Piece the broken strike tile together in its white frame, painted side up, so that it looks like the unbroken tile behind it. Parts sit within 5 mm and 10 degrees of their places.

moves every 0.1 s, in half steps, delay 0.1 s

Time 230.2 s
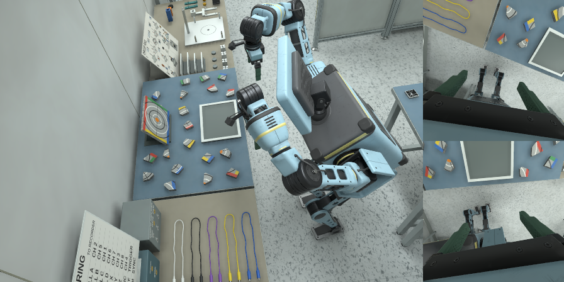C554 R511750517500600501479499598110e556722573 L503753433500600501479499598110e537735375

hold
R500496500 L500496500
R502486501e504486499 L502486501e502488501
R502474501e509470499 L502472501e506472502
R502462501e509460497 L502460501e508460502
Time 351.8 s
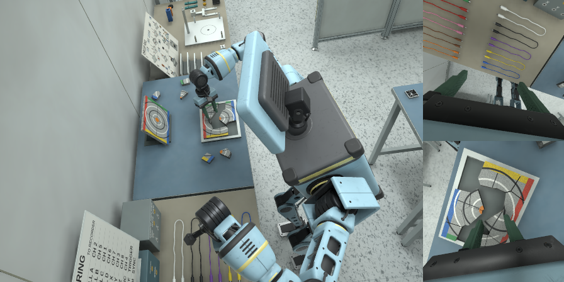C554 R458812517515597482426499433044e518746558 L472749332500600501481499598110e525722282

R534510533500482500500e532484506
R519506520500490500500e520498504
R506502508e508504502
Re502500501
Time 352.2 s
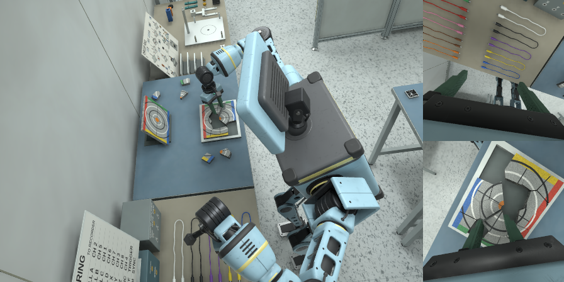C554 R463814522516597483432499426044e523744559 L472749332500600501481499598110e526721282

hold
hold
hold
R500502500
R500506500
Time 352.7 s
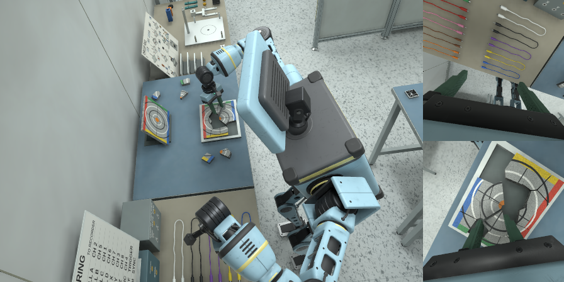C554 R463814522517597483432499426044e523744559 L472749332500600501481499598110e526721282

R500508500
R500508500
R500510500
R500510500
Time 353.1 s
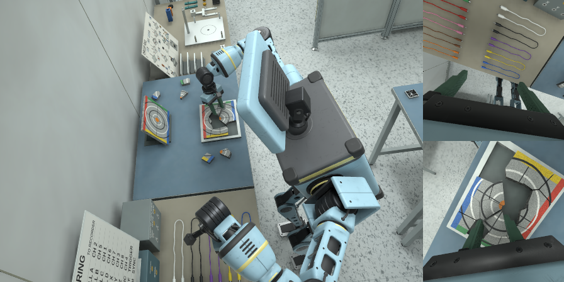C554 R463816522517597483432499426044e523744559 L472749332500600501481499598110e526721282

R500508500
R500508500
R500508500
R502504501
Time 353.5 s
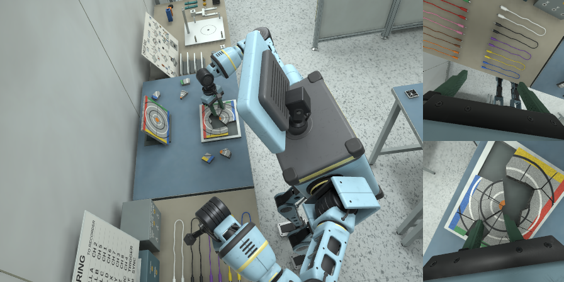C554 R463818522517597483432499426044e522745559 L472749332500600501481499598110e526721282

hold
hold
R500500500500500500510
R500500500501500498508
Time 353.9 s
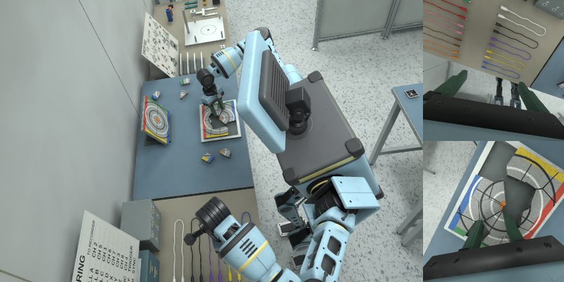C554 R463818522517597483432499426046e523744559 L472749332500600501481499598110e526721282

hold
hold
hold
R500494500
R500484500
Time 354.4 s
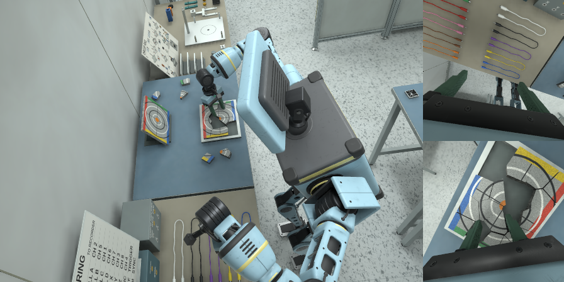C554 R463818522517597484432500426052e522745559 L472749332500600501481499598110e526721282

R498476501508500509500
R494476505520500523500
R494478506523500526500
R496482505519500520500
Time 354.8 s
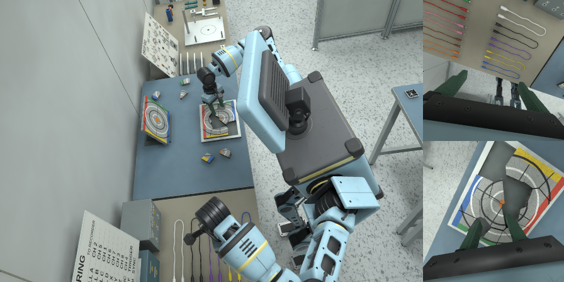C554 R462813523507600493432500426052e527742560 L472749332500600501481499598110e526721282

R495488503511500512500
hold
R499500502
hold
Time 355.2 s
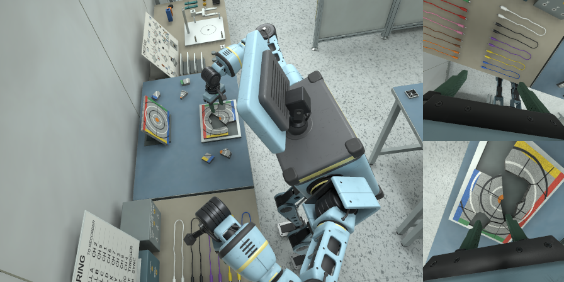C554 R462811524500600500432500426052e528741560 L472749332500600501481499598110e526721282

hold
hold
hold
B499498501
B497495503
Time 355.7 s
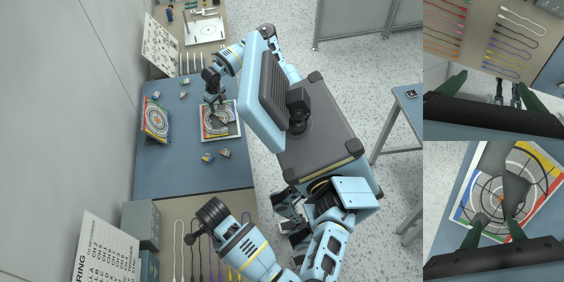C554 R462811524500600500432500426052e528741560 L472749332500600501481499598110e526721282

B495492506
B493489508
B491486510
B489483512
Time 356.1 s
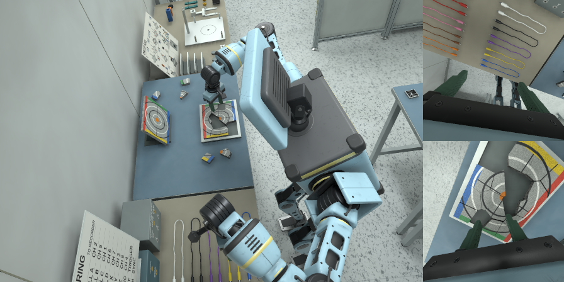C554 R461811527500600500434500425052e527741564 L476749335500600501479499598110e531721287

B488480514
B486477516
B485475517
B483473519
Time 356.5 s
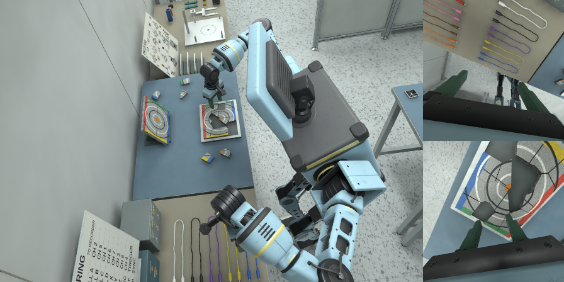C554 R460811533500600500438500422052e523741573 L484749342500600501474499597110e541721296

B482470521
B481468522
B480466523
B479465524
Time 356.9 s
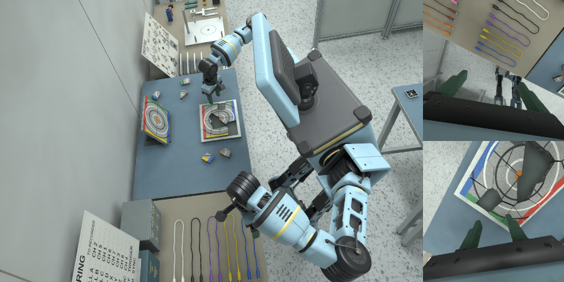C554 R458811541500600500443500418052e518741586 L495749352500600501468499595110e555721311

B478464525
B478463526
B477462527
B477461527
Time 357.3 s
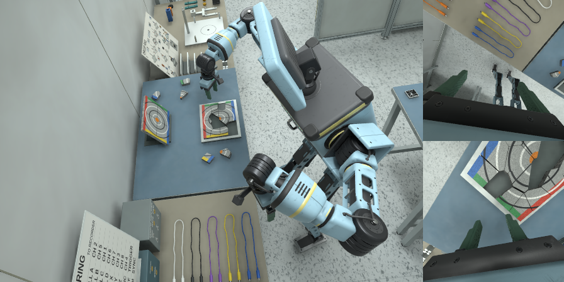C554 R455811550500600500450500413052e511741600 L507749365500600501460499592110e570721328

B477461527
B477461527
B476461527
B477461527
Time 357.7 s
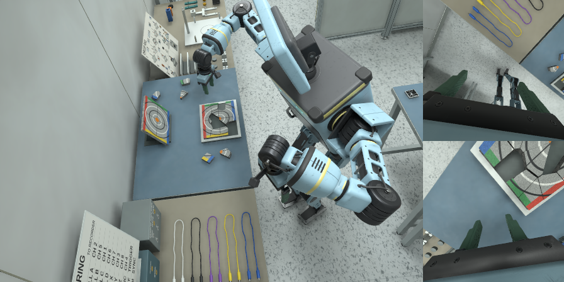C554 R450811560500600500458500409052e503741614 L518749380500600501453499588110e584721349

B478462526
B478464525
B479465524
B480466524
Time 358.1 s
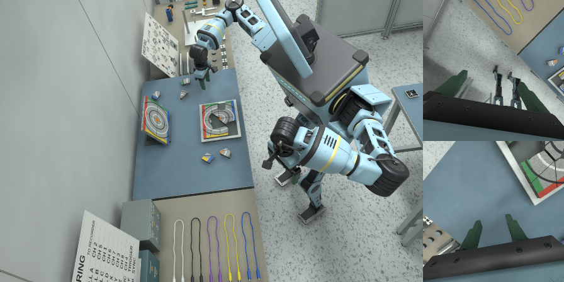C554 R446811569500600500465500406052e494741627 L527749395499600501446499584110e595721369

B481468523
B481470521
B483472519
B484475518
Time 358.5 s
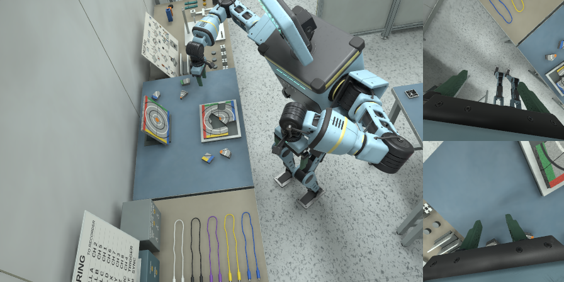C554 R441811576500600500471500404052e485741637 L534749407499600501440499580110e604721386

B486477516
B488480514
B489482512
B491485510
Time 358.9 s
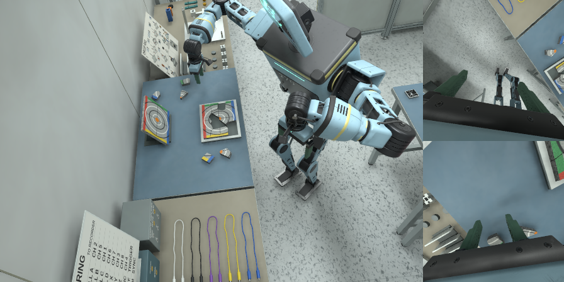C554 R438811581500600500475500403052e479741643 L538749416499600501437499577110e609721398

B493488508
B495492506
B497495504
hold
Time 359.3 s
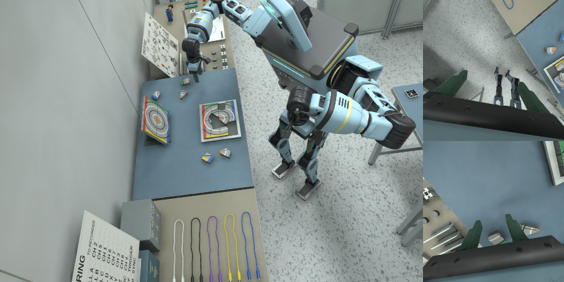C554 R436811582500600500477500403052e476741646 L540749420499600501435499576110e611721403

hold
hold
R501500484
R502500465500502500500
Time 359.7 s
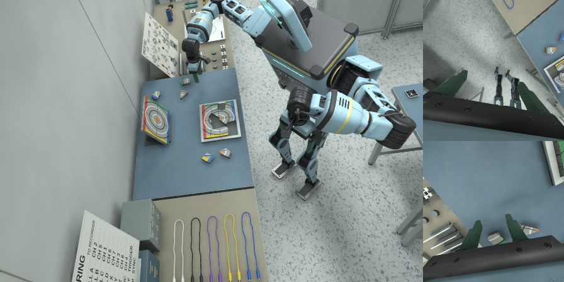C554 R436811581500600500477500403052e475742645 L540749420499600501435499576110e611721403

R506500441500504500500
R508500421500506500500
R508500398500508500500
R510500380500510500500
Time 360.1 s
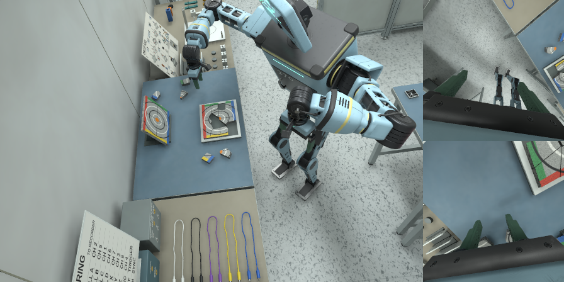C554 R438811564500600500473500404052e464749636 L540749420499600501435499576110e611721403

R512500372500512500500
R512500372500512500500
R512502372500514500500e443540386
R512500372499514502500
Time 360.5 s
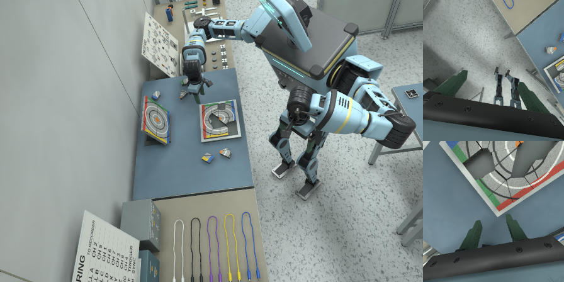C554 R440811539500600500465500406052e452759619 L540749420499600501435499576110e611721403

R511500374499514502500
R511500374498514499500
R512500372498514499500
R512500372500516500500
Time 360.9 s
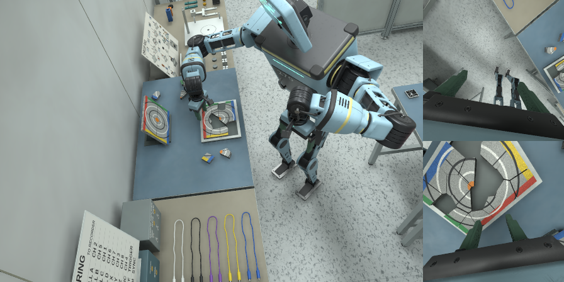C554 R443811507500600500453500411052e443767584 L540749420499600501435499576110e611721403

R511500374499514502500
R511500374499512502500
R511502374499512502500
R513504376498512499500e533486380
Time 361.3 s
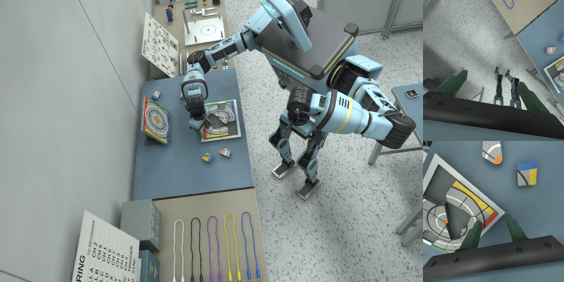C554 R445811479500600500444500417052e447768555 L540749420499600501435499576110e611721403

R509506394498508499500
R505506414499506502500
R504508439
R502508459498502501500
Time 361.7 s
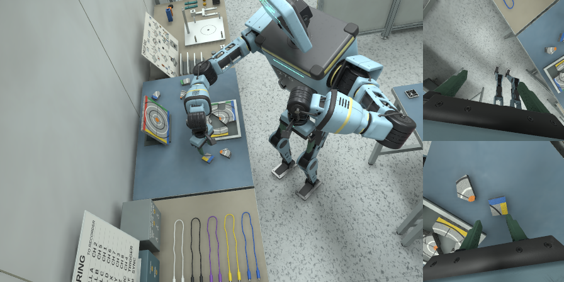C554 R447812460500600501440501420052e455765535 L540749420499600501435499576110e611721403

R500504479
hold
R498500499
hold
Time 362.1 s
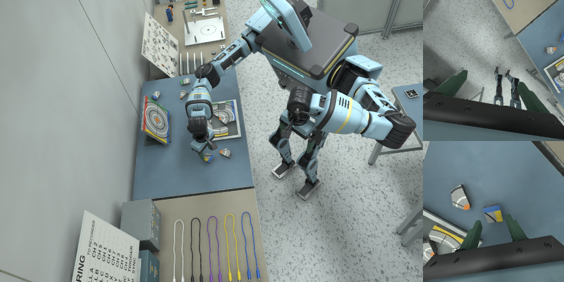C554 R447813457500600499440499420052e456765533 L540749420499600501435499576110e611721403

R499504502
R499514502
R500526500
R500534500
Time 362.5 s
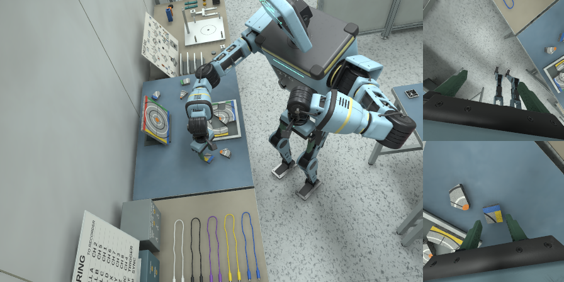C554 R447816457500600499440499420052e457766533 L540749420499600501435499576110e611721403

R500536500
R500528500
R500518500
R500510500
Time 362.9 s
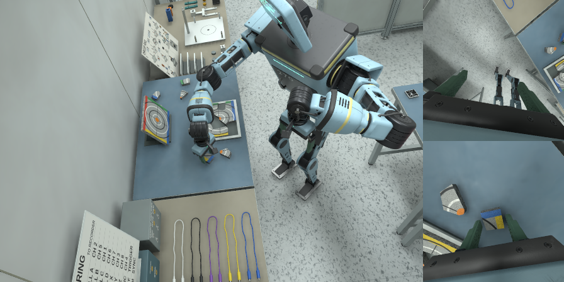C554 R447822457500600499440499420052e457769533 L540749420499600501435499576110e611721403

hold
hold
hold
R500500500500500500460
R500500500500500500460
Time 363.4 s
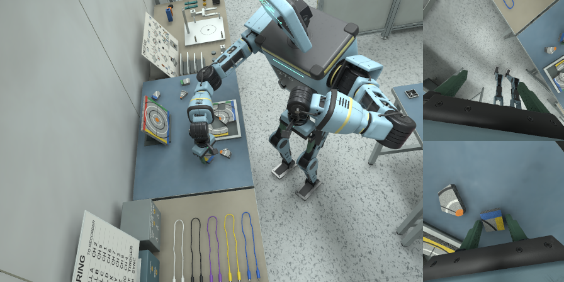C554 R447822457500600499440499420050e457769533 L540749420499600501435499576110e611721403

R500500500500500500460
R500500500500500500490
R500490500500500500490
R500476500500500500490
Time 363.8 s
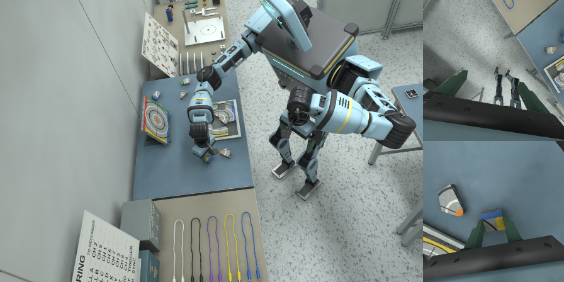C554 R447822457500600500440499420040e457769533 L540749420499600501435499576110e611721403

R507460511500494500500
R523452526500486500500
R542458546500472500500
R561472569500458500500e466500563
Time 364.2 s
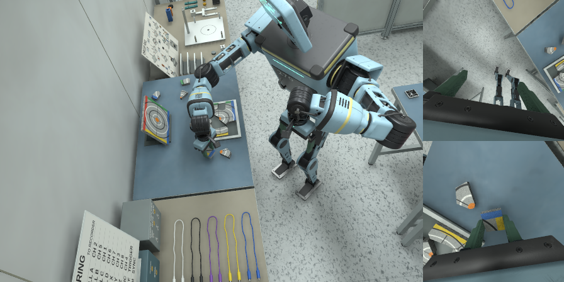C554 R452813462499600499450499414040e453767539 L540749420499600501435499576110e611721403

R573488583501448498500e468506570
R581498590502442499500e475512568
R580506587502444499500e481514561
R568510577502454499500
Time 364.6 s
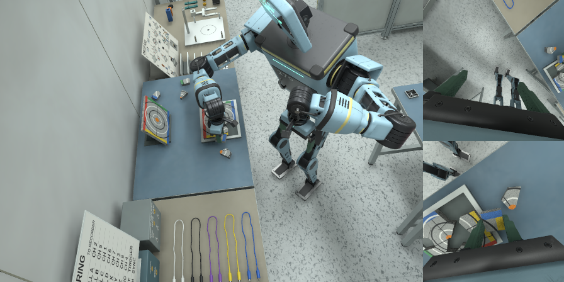C554 R469812481499600499488499401040e447769554 L540749420499600501435499576110e611722403

R555512561502466499500
R540512541501480498500
R523510526501490498500
R511506512
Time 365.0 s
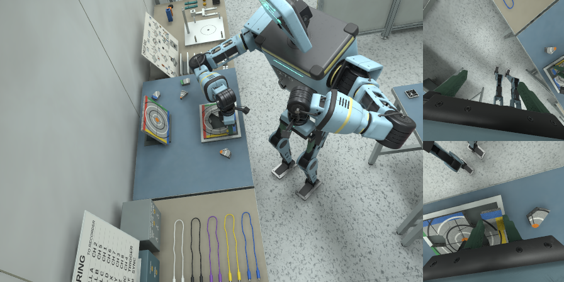C554 R478814491500600499506499400040e446771560 L540749420499600501435499576110e611722403

hold
hold
hold
R500502500500498500500
R500506500
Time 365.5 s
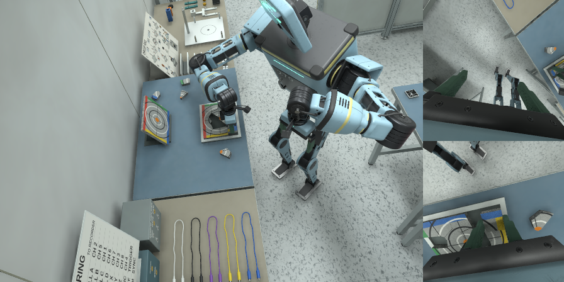C554 R478814492500600500507500400040e446772560 L540749420499600501435499576110e611722403

R500508500
R500510500
R500510500
R500510500
